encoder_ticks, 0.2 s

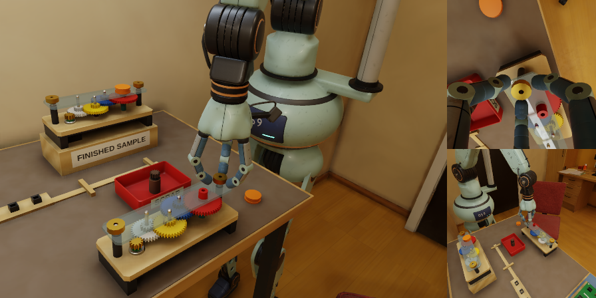R joints -16 33 107 -2 35 -10, 455 133 107, -1 0 -100, 89 46 -1, 31, tips 0 -24 147, 20 11 146, -21 12 146. Torso joints 305. Base. Camera 902 434 452, -73 -49 -48, -60 80 10
1869,2425,3264,2022,2445,1937,31,0,-24,147,20,11,146,-21,12,146,305,0,0,2048

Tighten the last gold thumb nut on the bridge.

1868,2425,3264,2019,2446,1612,31,0,-24,147,19,11,147,-20,11,146,305,0,0,2048
